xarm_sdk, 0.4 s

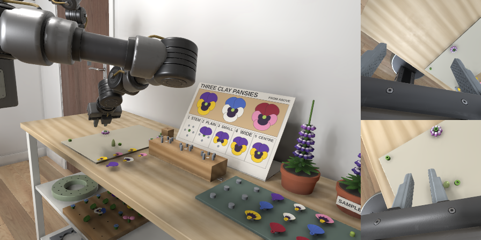R 444 -113 109, 33 65 -69, 89 -45 0, 26. L 583 214 316, 0 0 -100, 34 -94 0, 110. Base. Camera -183 -893 399, 81 53 -26, 56 -82 6
right.set_servo_cartesian([443.6, -112.5, 109.4, 179.8, -46.7, 63.6])
right.set_gripper_position(200)
left.set_servo_cartesian([582.6, 213.8, 315.8, -179.8, 0.0, 19.6])
left.set_gripper_position(850)
base.move(0.0, 0.0, 0.0)

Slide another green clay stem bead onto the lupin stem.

right.set_servo_cartesian([413.8, -11.7, 81.7, 179.9, -47.0, 74.7])
left.set_servo_cartesian([582.6, 213.7, 315.8, -179.8, 0.0, 19.6])
